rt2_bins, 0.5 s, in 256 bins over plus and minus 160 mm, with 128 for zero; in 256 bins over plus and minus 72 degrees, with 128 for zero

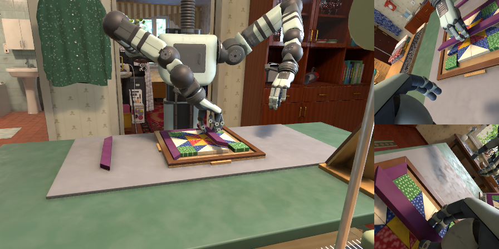R 485 15 59, 0 0 -100, -11 99 0, 20, tips 13 23 104, 20 55 105, 5 55 105, -8 36 47. L 454 257 132, 1 -1 -100, -75 66 -1, 56, tips 13 -5 105, 20 -73 105, 6 -73 105, -9 -34 55. Base. Camera 1228 -171 297, -95 14 -28, 14 99 1

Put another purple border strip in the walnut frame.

0 120 200 128 128 128 127 239 128 128 128 128 128 128 128 128 128 128 128 128 125 134 131 128 128 131 79 128 128 128 128 128 128 128 128 128 128 128 128 128 128 128
